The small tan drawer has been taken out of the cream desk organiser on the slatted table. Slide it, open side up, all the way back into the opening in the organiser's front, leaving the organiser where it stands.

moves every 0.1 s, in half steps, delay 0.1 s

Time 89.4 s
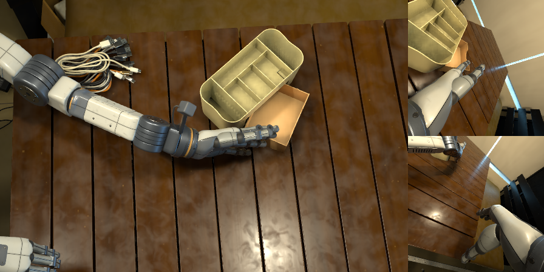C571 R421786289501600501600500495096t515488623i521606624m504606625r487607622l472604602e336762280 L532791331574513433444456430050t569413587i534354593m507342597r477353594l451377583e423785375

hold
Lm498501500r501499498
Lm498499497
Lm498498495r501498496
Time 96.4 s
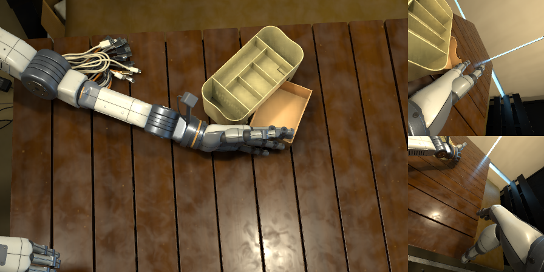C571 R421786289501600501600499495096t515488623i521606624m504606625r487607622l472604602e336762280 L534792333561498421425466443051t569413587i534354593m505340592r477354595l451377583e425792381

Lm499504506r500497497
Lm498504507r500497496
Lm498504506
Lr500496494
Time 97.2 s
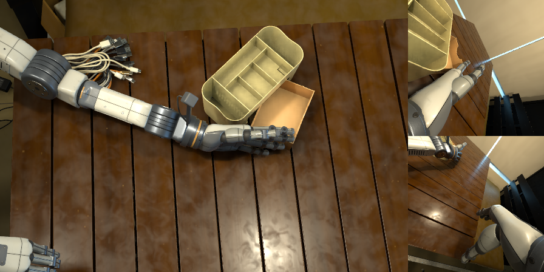C571 R421786289501600501600499495096t515488623i521606624m504606625r487607622l472604602e336762280 L534792333561498421425467443049t569413587i534354593m507343598r476353595l451377583e425791381

L498514492516500495500m496502503r501494491
L496514492520500495500m496502502r501494490
L496512496518500495500m496502502
L498508500510500497500m496499499r501496493
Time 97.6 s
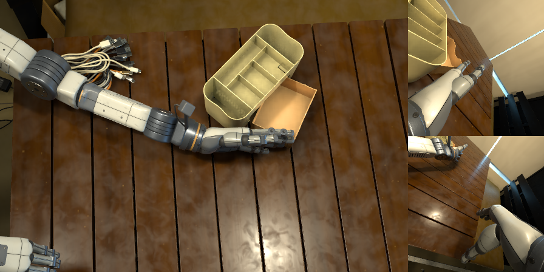C571 R421786289501600501600499495096t515488623i521606624m504606625r487607622l472604602e336762280 L533795331560506421423477440048t569413587i534354593m506346602r477351591l451377583e425791381

L498502504m497499497r501497495
L498498506m502496494r500501500
L498498504r499501502
Lr499501502
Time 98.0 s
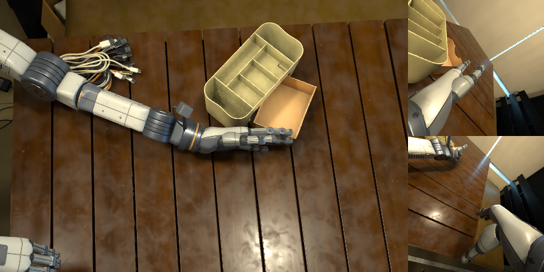C571 R421786289501600501600500495096t515488623i521606624m504606625r487607622l472604602e336762280 L533796332560508421423479439047t569413587i534354593m504347603r478351592l451377583e424794381

Lm501496495
Lr500501501
Lm501496494
Lm500498498
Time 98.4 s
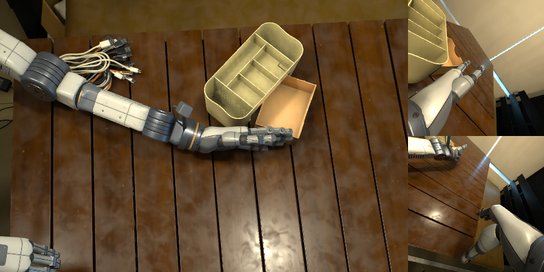C571 R421786289501600501600499495096t515488623i521606624m504606625r487607622l472604602e336762280 L533796332560508421423479439049t569413587i534354593m505344599r477353595l451377583e424794381

hold
L500496502498500500500
L504484504488496503500
L508470508478492507500
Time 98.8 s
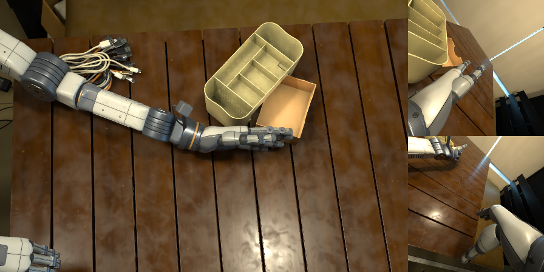C571 R421786289501600501600500495096t515488623i521606624m504606625r487607622l472604602e336762280 L533795332561506421423478440049t569413587i534354593m505343598r478355597l451377583e424794381

L513468513471490508500
L517474519467488510500
L517484517469488508500
L511492513474490506500
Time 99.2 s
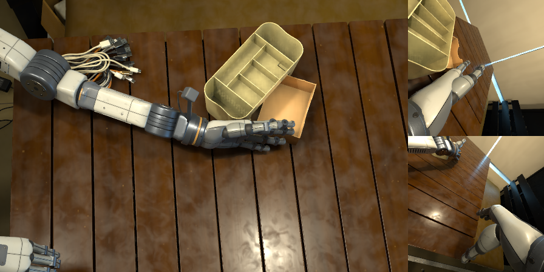C571 R421786289501600501600500495096t515488623i521606624m504606625r487607622l472604602e336762280 L536788336567493426430460441050t569413587i534354593m505343597r478355597l451377583e425790380

L506498506484494503500
L500504500
L492506492
L487506483500500500500
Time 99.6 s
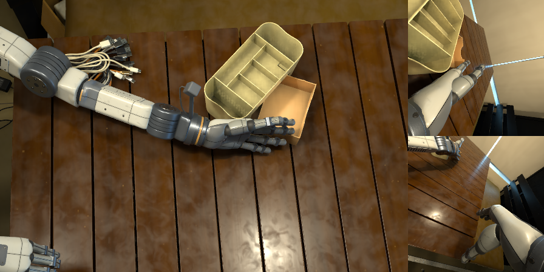C571 R421786289501600501600499495096t515488623i521606624m504606625r487607622l472604602e336762280 L537788337570487429433453442050t569413587i534354593m506343597r478355597l451377583e426786380

L483502481
L483500481
L489494487504500502500
L492488494508502504500
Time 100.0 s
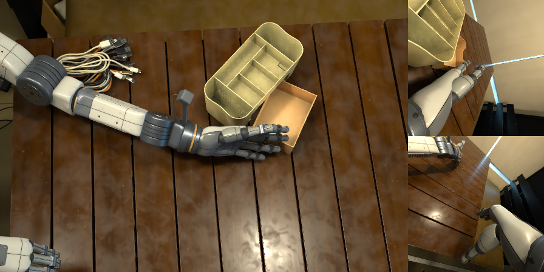C571 R421786289501600501600500495096t515488623i521606624m504606625r487607622l472604602e336762280 L534788333570488429433453442050t569413587i534354593m506343597r478355597l451377583e423791377

L486488491518506509500
L477496485525508513500
L465502482527510516500
L459510488527512518500
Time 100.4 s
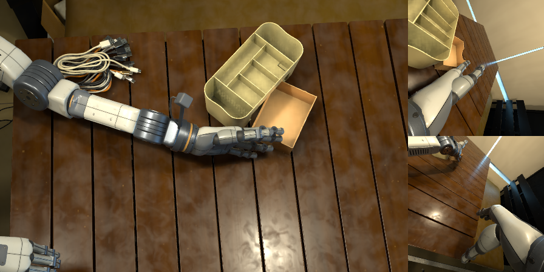C571 R421786289501600501600500495096t515488623i521606624m504606625r487607622l472604602e336762280 L530787330567504426434456438050t569413587i534354593m505343597r478355597l451377583e422792375

L458522494527512518500
L464528500525510515500
L472530504521510513500
L480526507517508511500
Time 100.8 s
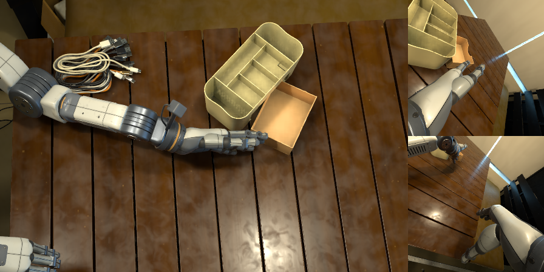C571 R421786289501600501600500495096t515488623i521606624m504606625r487607622l472604602e336762280 L521793329559526424435460436050t569413587i534354593m505343597r478355597l451377583e418797373

L490516505512504507500
L498506500504502502500
hold
hold
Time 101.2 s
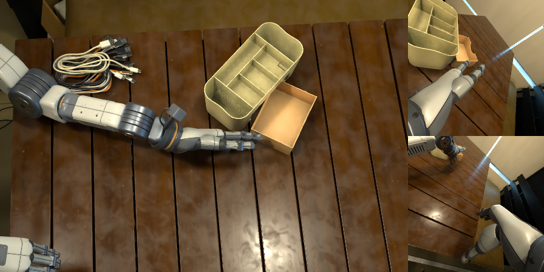C571 R421786289501600501600500495096t515488623i521606624m504606625r487607622l472604602e336762280 L519796329555534424434461435050t569413587i534354593m505343597r478355597l451377583e418798373

hold
L522502495496490498500
L539504490492480494500
L535502492492480494500
L522498499494484496500
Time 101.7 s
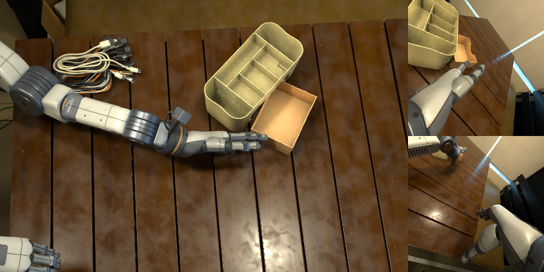C571 R421786289501600501600500495096t515488623i521606624m504606625r487607622l472604602e336762280 L524796328561530427438461432050t569413587i534354593m505343597r478355597l451377583e419794373

L512498509496490496500l499499498
L503500516l500499499
L497500520
L495500518
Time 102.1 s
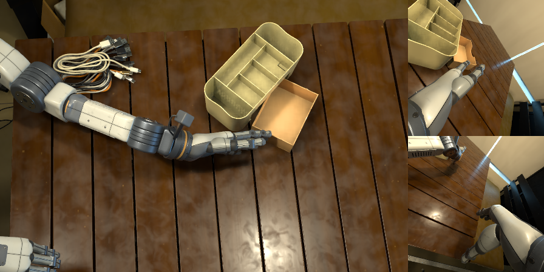C571 R421786289501600501600499495096t515488623i521606624m504606625r487607622l472604602e336762280 L527796330568527431443461428050t569413587i534354593m505343597r478355597l451377583e421791374

L497500512
hold
L498494496498500496500
L499488488494502492500
